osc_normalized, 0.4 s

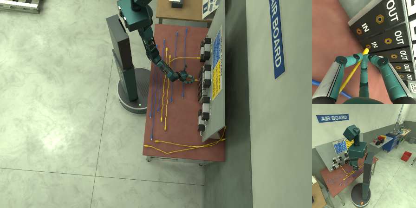R 392 -365 51, 74 -47 -48, -26 -86 44, 1, tips 0 -11 153, 4 2 152, -9 5 153. Base. Camera -346 -1001 2122, 15 26 -95, 90 -43 3

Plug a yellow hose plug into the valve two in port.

[0.038, -0.022, -0.005, 0.000, 0.000, 0.000, 1.00, 0.000, 0.000, 0.000, 0.000, 0.000, 0.000, 0.000, 0.000, 0.000, 0.000, 0.000, 0.000]
